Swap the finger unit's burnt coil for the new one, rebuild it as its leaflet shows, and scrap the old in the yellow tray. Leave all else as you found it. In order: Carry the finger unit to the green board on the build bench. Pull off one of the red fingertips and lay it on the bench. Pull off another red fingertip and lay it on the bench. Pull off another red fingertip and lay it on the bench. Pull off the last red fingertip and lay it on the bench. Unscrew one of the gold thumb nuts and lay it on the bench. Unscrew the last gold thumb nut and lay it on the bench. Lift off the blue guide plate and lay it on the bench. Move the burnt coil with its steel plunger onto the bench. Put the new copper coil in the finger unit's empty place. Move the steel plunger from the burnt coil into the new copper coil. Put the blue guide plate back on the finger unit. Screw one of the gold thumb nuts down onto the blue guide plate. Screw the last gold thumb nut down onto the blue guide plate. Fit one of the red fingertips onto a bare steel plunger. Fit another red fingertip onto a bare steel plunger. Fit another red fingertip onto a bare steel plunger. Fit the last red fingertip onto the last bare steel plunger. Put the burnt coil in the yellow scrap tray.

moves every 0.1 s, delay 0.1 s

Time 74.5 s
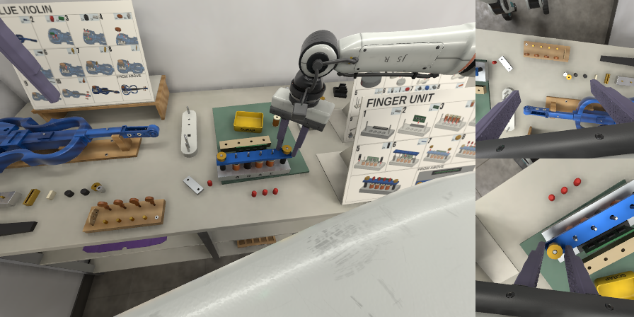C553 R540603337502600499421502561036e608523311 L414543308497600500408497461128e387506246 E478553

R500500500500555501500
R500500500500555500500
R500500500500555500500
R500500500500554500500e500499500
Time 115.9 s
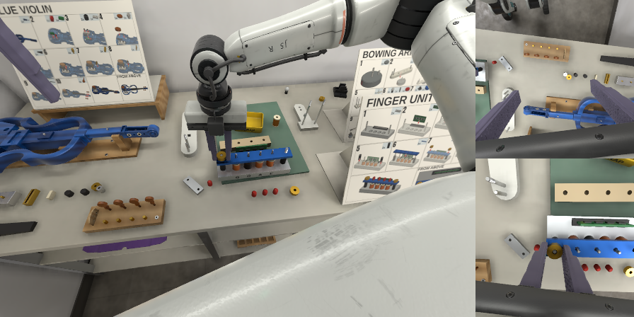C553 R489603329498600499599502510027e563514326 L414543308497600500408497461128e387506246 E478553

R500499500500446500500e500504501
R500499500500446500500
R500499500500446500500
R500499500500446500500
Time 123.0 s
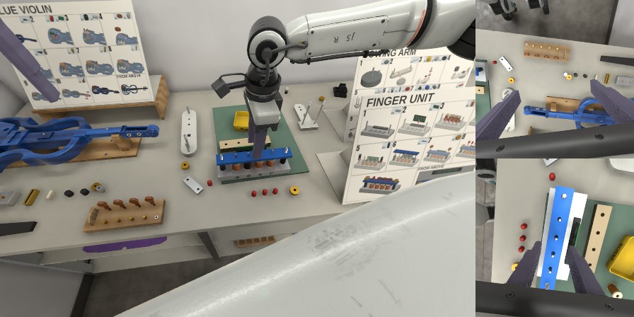C553 R516598333501600498487502599048e587516322 L414543308497600500408497461128e387506246 E478553

R500500500500500500500
hold
R500502501
R500511501
R501519500
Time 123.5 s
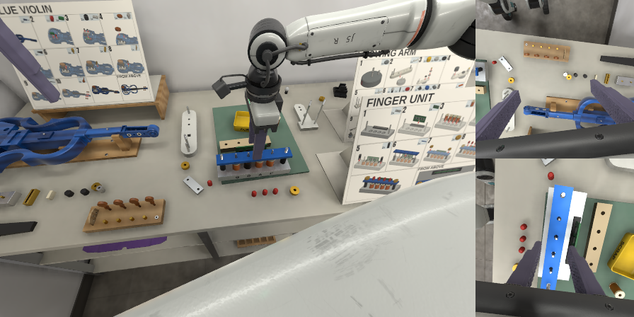C553 R516599333501600498488502599048e587516322 L414543308497600500408497461128e387506246 E478553

R501519500
R500514500
R500508500
hold
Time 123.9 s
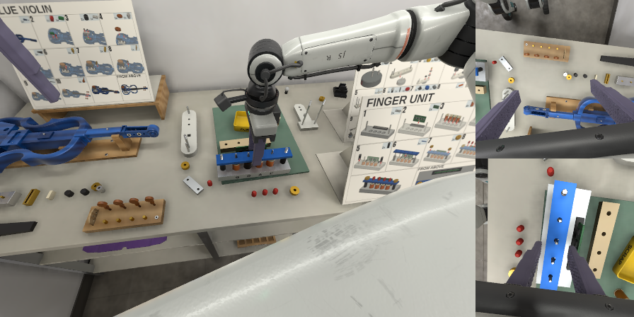C553 R516606333501600498488502599048e587519323 L414543308497600500408497461128e387506246 E478553

hold
R500499500500500500481
hold
hold
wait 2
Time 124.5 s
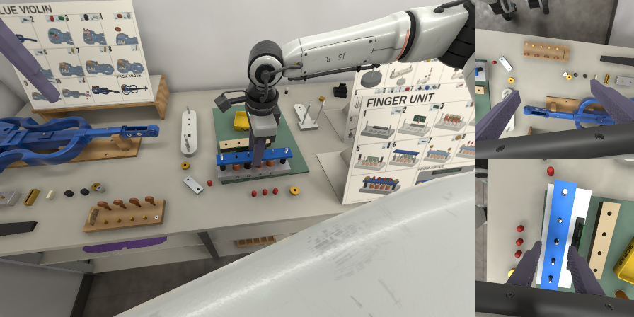C553 R516606333501600498488502599048e587520323 L414543308497600500408497461128e387506246 E478553

hold
hold
R500497500500500500493
R500493500500500500504
R500489501
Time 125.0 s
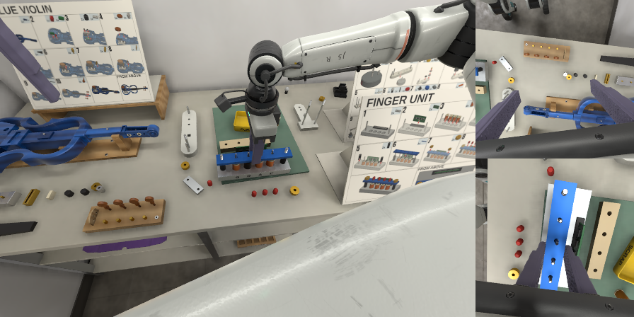C553 R516606333501600498488502599033e587520323 L414543308497600500408497461128e387506246 E478553

R500487500
R500484500
R500482500
R500487500
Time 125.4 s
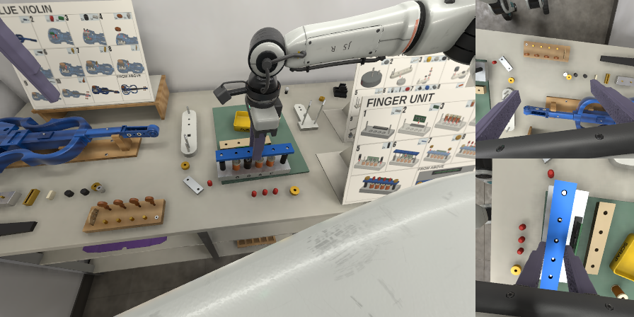C553 R516600333501600498488502599033e588518322 L414543308497600500408497461128e387506246 E478553

hold
hold
hold
R494495495
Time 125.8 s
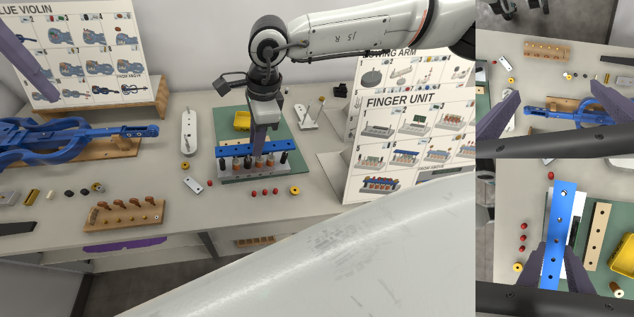C553 R516597333501600498488502599033e588516322 L414543308497600500408497461128e387506246 E478553

R487491488
R477495476e480491505
R468502466e469491507
R464510462
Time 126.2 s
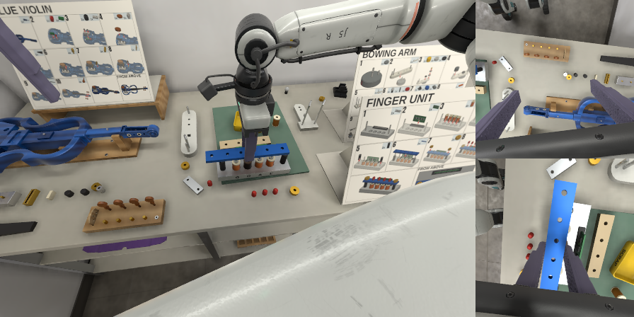C553 R509595325501600498488502599033e583514323 L414543308497600500408497461128e386506246 E478553

R464517463
R465522464
R466526466
R471533470
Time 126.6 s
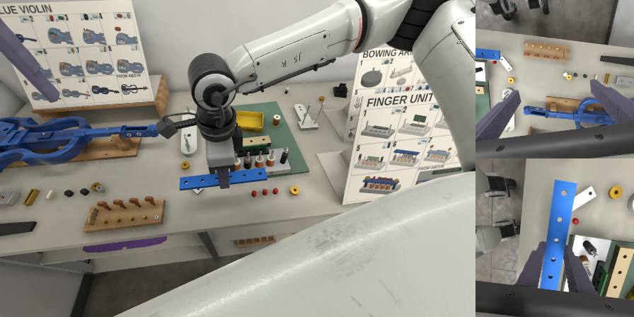C553 R493603309502600498488502599033e564515326 L414543308497600500408497461128e387506246 E478553

R476539475
R485540484
R494535493e486519500
R499524499e494511500
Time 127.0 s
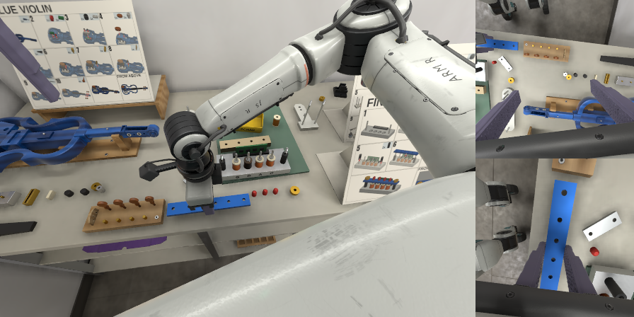C553 R484620300501600498488502599033e548524327 L414543308497600500408497461128e387506246 E478553

R500514501500500501514
R500506501
hold
hold
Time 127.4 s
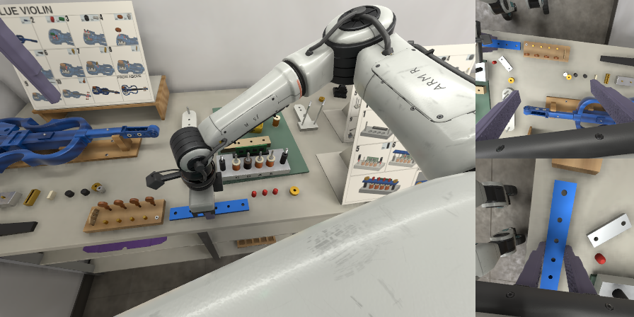C553 R484626300501600498488502599033e547528327 L414544308497600500408497461128e386507246 E478553

hold
hold
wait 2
R501493500
R501483501500500500491
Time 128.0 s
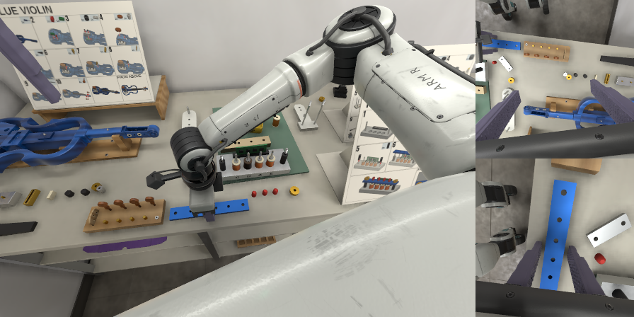C553 R484626300501600498488502599047e547528327 L414544308497600500408497461128e386507246 E478553

R503470504
R507462509
R514460516
R520464522500500499500
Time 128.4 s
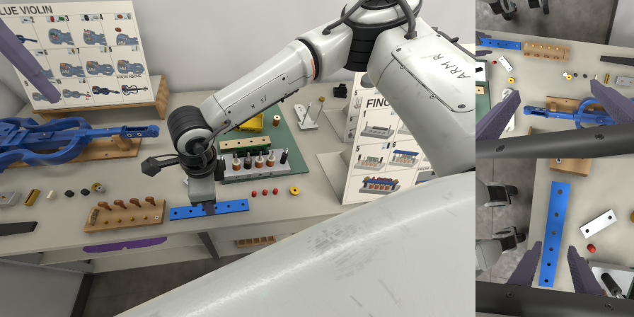C553 R486614302500600498488502599046e552521327 L414544308497600500408497461128e387507246 E478553

R524469528
R526474531
R528480533
R530486535
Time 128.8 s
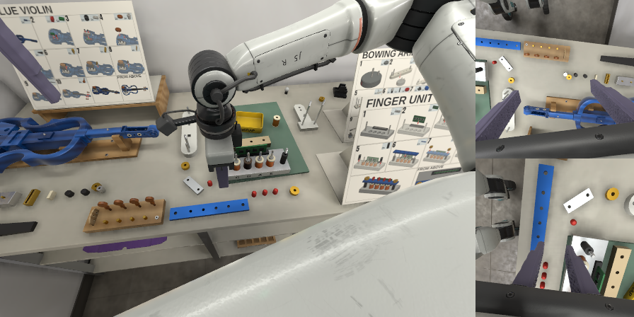C553 R496600314500600498488502599038e567515326 L414544308497600500408497461128e386507246 E478553

R530492536e531498493
R528498534
R520504524
R512509513
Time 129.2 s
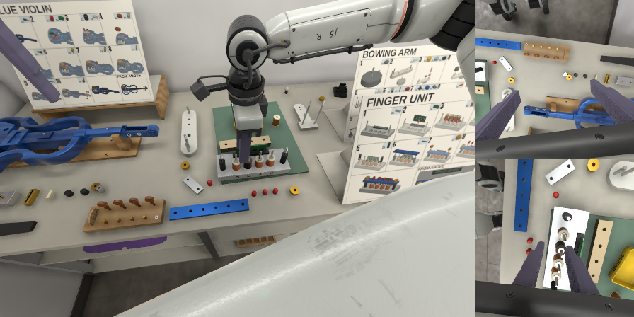C553 R508595329500600498488502599038e581514323 L414543308497600500408497461128e387506246 E478553

R505507505
hold
hold
R500512500
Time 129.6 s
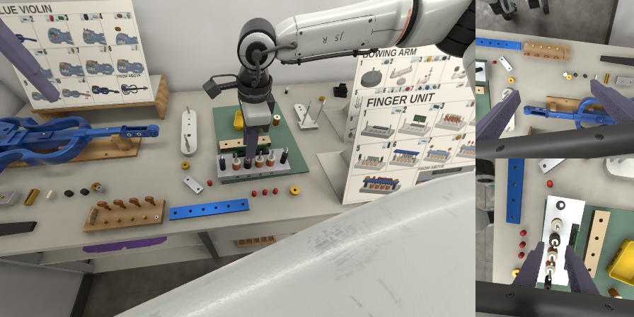C553 R512598332501600498488502599038e583516323 L414543308497600500408497461128e387506246 E478553

R500523500500501500500
R500525500
R500522501
R499520500
